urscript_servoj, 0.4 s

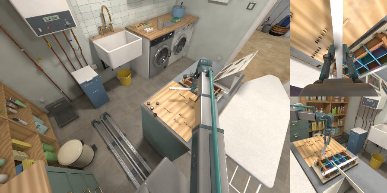R joints -32 96 144 144 0 -96 77, 684 389 973, 0 0 -100, 72 69 0, 21. Torso joints 630. Base. Camera 6 225 1613, 42 45 -79, 73 -68 0
servoj([-0.5498, 1.6794, 0.144, 0.144, 0.0009, -1.6806, 1.3525])
rq_move(198)
set_torso([0.630])
set_base([0.000, 0.000, 0.0000])

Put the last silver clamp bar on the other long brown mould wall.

servoj([-0.5069, 1.6846, 0.166, 0.166, -0.0008, -1.6859, 1.6586])
rq_move(254)
